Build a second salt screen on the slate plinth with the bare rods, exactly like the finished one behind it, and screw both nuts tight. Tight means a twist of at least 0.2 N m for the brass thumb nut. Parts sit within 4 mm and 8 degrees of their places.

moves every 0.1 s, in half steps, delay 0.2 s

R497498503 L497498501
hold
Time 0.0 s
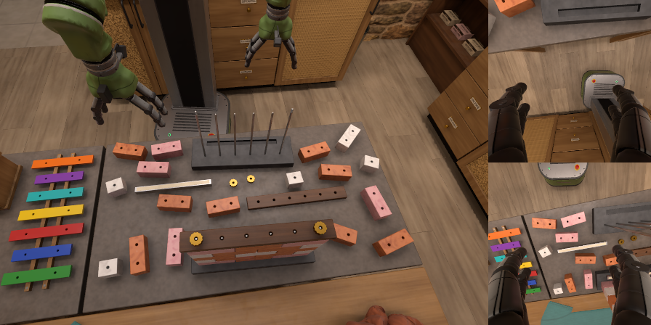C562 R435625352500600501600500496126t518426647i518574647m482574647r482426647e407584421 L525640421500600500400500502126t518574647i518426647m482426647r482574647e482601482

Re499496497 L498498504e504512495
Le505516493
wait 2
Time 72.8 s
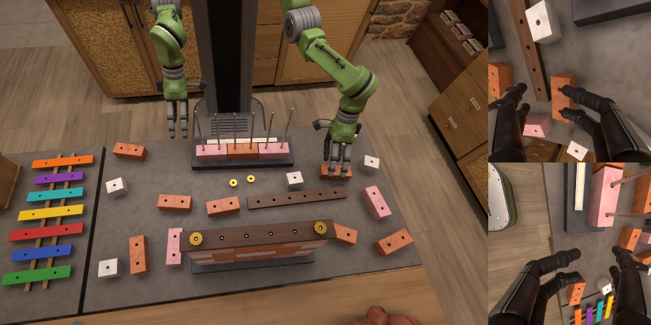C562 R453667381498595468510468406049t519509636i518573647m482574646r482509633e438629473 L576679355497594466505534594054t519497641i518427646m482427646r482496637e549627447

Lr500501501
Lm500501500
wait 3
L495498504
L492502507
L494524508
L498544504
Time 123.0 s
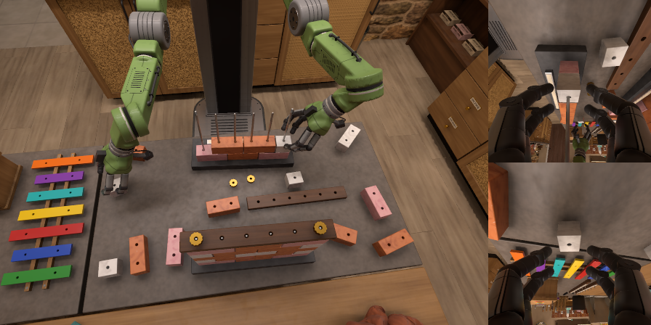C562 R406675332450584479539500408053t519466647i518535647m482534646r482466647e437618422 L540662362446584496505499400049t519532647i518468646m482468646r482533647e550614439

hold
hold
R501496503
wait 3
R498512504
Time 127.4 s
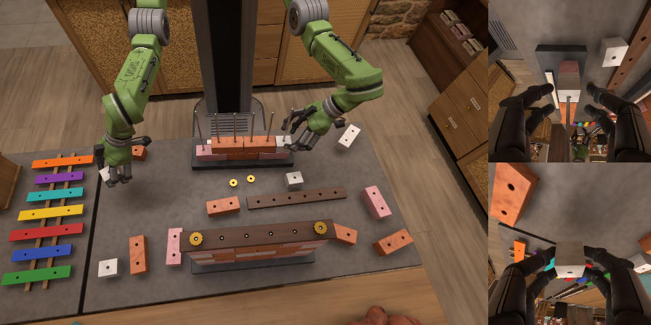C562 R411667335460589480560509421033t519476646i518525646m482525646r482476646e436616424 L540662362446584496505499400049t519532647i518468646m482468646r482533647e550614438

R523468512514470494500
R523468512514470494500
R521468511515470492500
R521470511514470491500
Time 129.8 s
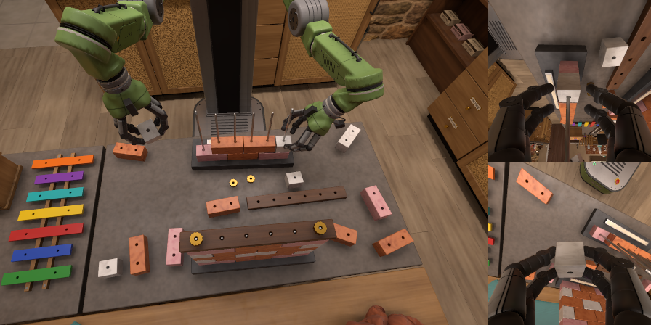C562 R445633348516599494582490556033t519476646i518525646m482525646r482476646e436599425 L540662362446584496505499400049t519532647i518468646m482468646r482533647e550614438

R527476514495468488500
R526478516495468488500
R527476514495468488500
R527480514495468488500
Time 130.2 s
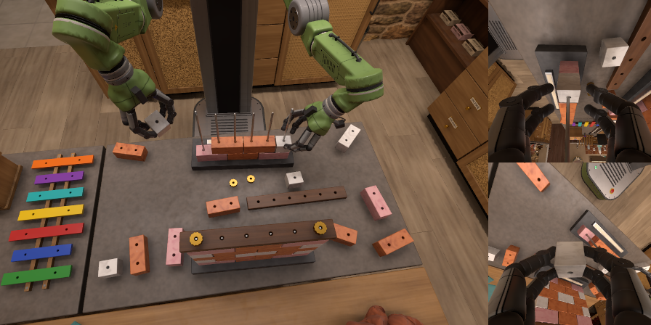C562 R451628350525597496565486575033t519476646i518525646m482525646r482476646e436596426 L540662362446584496505499400049t519532647i518468646m482468646r482533647e550614438

R527478514493468487500
R527480514493468487500
R528482515493470487500
R530482516493470487500
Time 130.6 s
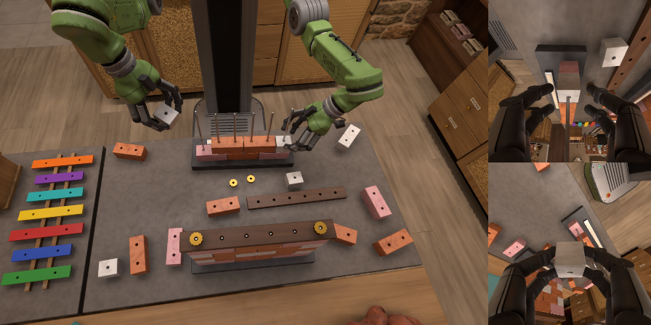C562 R457624353534594498544486589033t519476646i518525646m482525646r482476646e436594427 L540662362446584496505499400049t519532647i518468646m482468646r482533647e550614438

R529484518491470486500
R530484516489472487500
R530486516489472487500
R530490516489472487500t499527488i500460479r500538482
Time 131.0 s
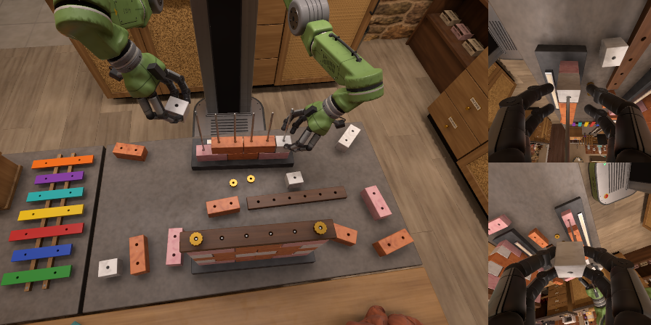C562 R464621356543590500522489597033t519476646i518525646m482525646r482476646e437594428 L540662362446584496505499400049t519532647i518468646m482468646r482533647e550614438

R528494515489472487500
R525502513489472487500
R519508510489476487500
R510506507493486492500
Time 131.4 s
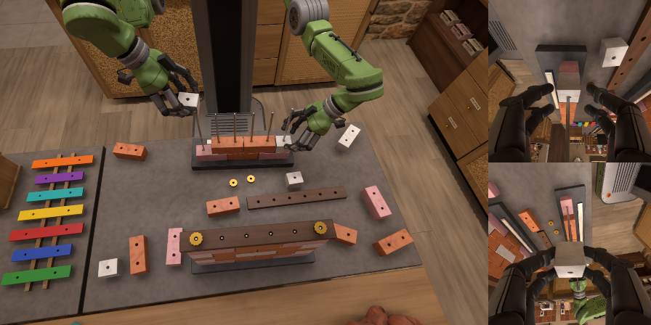C562 R471620358550586503501497600033t518476646i518525646m482525646r482476646e438596429 L540662362446584496505499400049t519532647i518468646m482468646r482533647e550614438

R502502505497494496500
hold
hold
R498498504500502500500
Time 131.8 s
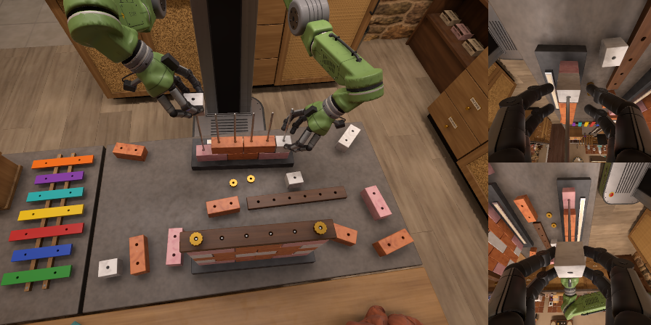C562 R472621359554584503494500600033t518476646i518525646m482525646r482476646e437598429 L540662362446584496505499400049t519532647i518468646m482468646r482533647e550614438

R498502504
R499508502500502500500e500502500
R499512502e500502500
R499514502e500506500
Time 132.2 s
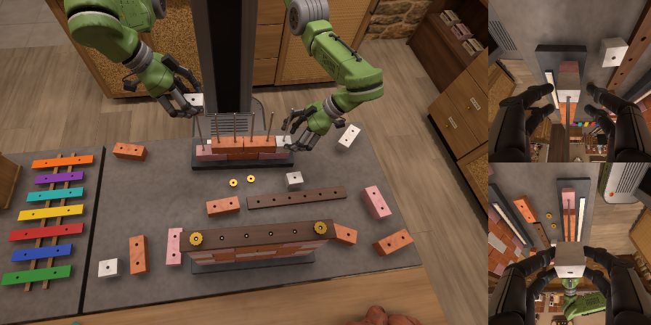C562 R472622359554584503495500600033t518476646i518525646m482525646r482476646e437599429 L540662362446584496505499400049t519532647i518468646m482468646r482533647e550613438

R499516502e500510500
R500516504
R500514504
hold
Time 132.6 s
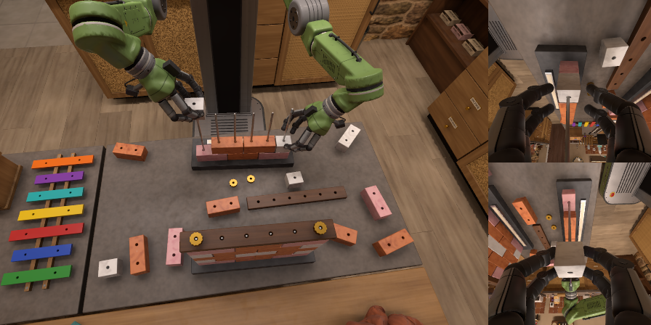C562 R472626359554584503495500600033t518476646i518525646m482525646r482476646e437601430 L540662362446584496505499400049t519532647i518468646m482468646r482533647e550614438

hold
hold
hold
R498510504
R498524504
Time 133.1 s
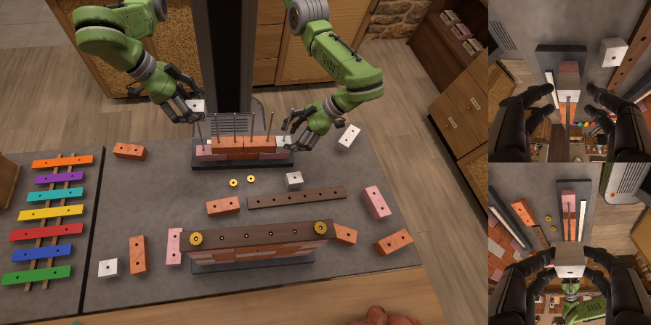C562 R472627359554584503495500600033t518476646i518525646m482525646r482476646e437602430 L540662362446584496505499400049t519532647i518468646m482468646r482533647e550614438

R500538504
R500550504
R498574504
R495592504
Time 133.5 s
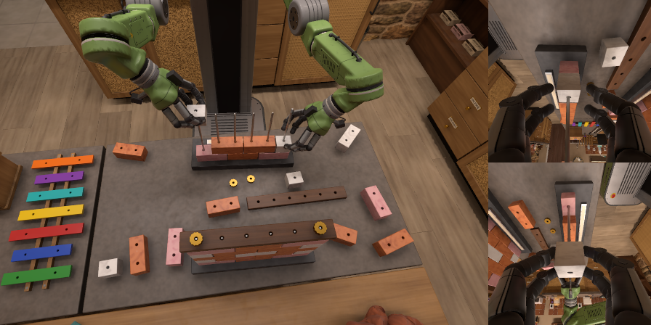C562 R473635359554584503495500600033t518476646i518525646m482525646r482476646e437607432 L540662362446584496505499400049t519532647i518468646m482468646r482533647e550614438

R496600503
R499600502
R501586503
R499570502
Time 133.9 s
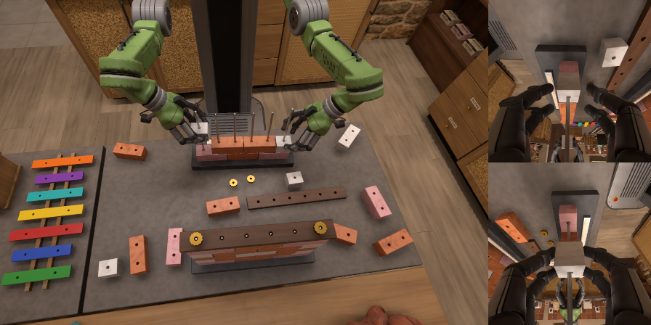C562 R472656359554584503495499600033t518476646i518525646m482525646r482476646e437618434 L540662362446584496505499400049t519532647i518468646m482468646r482533647e550614439

R499550502
R499534502
R499520502
R499512502
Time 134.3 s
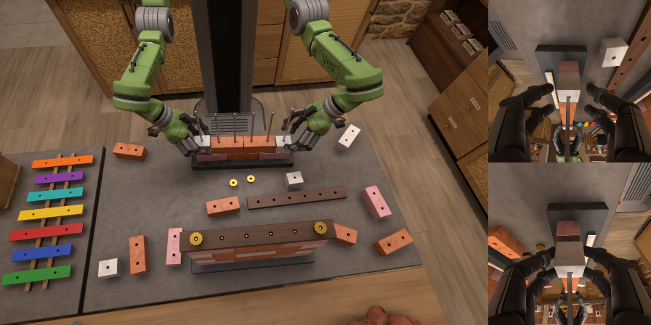C562 R472668359554584503495499600033t518476646i518525646m482525646r482476646e437622435 L540662362446584496505499400049t519532647i518468646m482468646r482533647e550614438

hold
hold
hold
Rt500521492i500469487m500469487r500529488
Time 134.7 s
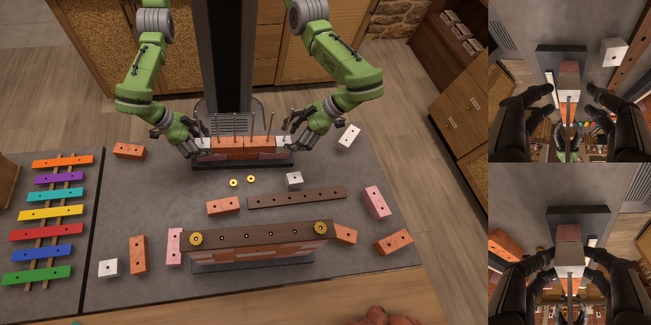C562 R472670359554584503495500600033t518476646i518525646m482525646r482476646e437623435 L540662362446584496505499400049t519532647i518468646m482468646r482533647e550614438

Rt500507498i500489497m500489497r500511497
Rt500499500i500500501m500500501r500499500
Rt500499500i500501500m500501500r500499500
Rt500499500i500501500m500501500r500499500
Rt500498500i500501500m500502500r500499500
Rt500495500i500504500m500504500r500495500
Rt500495500i500505500m500505500r500494500
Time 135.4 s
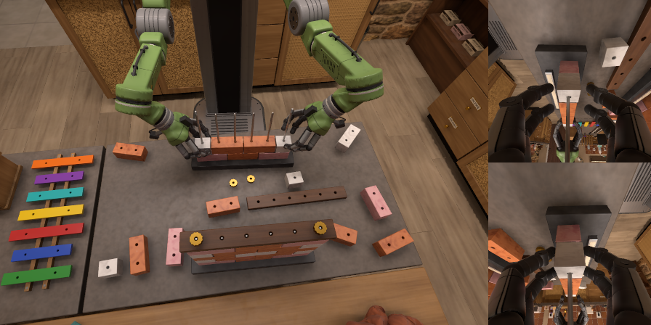C562 R472670359554584503495500600039t518473646i518528647m482528646r482473646e437623435 L540662362446584496505499400049t519532647i518468646m482468646r482533647e550614438

Rr500496500
Ri500502500m500502500
hold
hold
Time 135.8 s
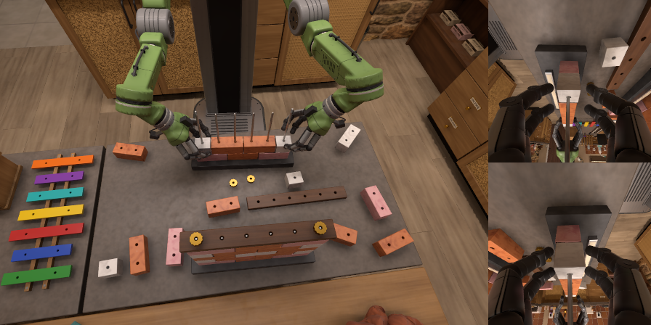C562 R472670359554584503495500600048t518468646i518532647m482532646r482468646e437623435 L540662362446584496505499400049t519532647i518468646m482468646r482533647e550614438

R493486501 L519504512505490491500
R486472502 L539510520508480481500
R479460505 L548512525507476479500
R478458507 L548510525507476479500
R487472504 L549510523507476479500
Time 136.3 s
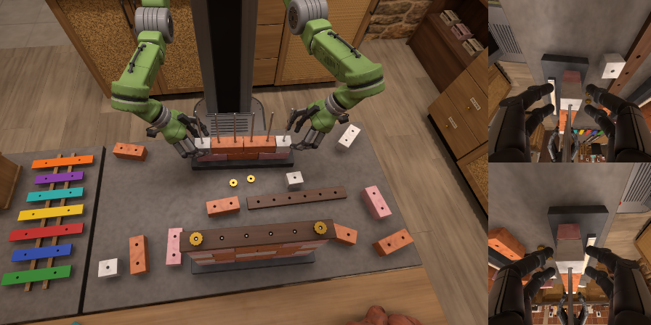C562 R470665359554584502495500600048t518468646i518532647m482532646r482468646e436621435 L547664365456590494517502402049t519532647i518468646m482468646r482533647e550615442

L550512522508476477500
L549514523505474478500
L549512523503474477500
R499498502 L550512526502474479500
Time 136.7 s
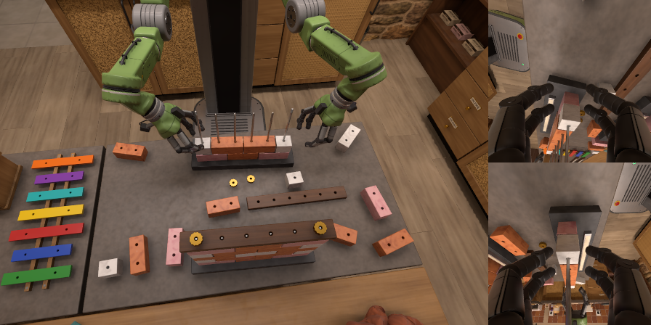C562 R468662359554584503495500600048t518468646i518532647m482532646r482468646e436620435 L559667370472596491536502407049t519532647i518468646m482468646r482533647e549618447

L550512526502472479500
L550514526500472478500
L550514526499472477500
L551516524496472478500
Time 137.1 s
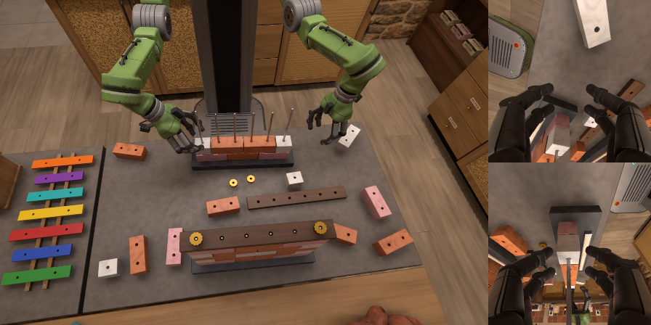C562 R468662360554584503495500600048t518468646i518532647m482532646r482468646e436620435 L570670375490599488554496416049t519532647i518468646m482468646r482533647e548621453

L551516524496472478500
L550520526495472479500
L544522523493474478500
L529530518494476481500
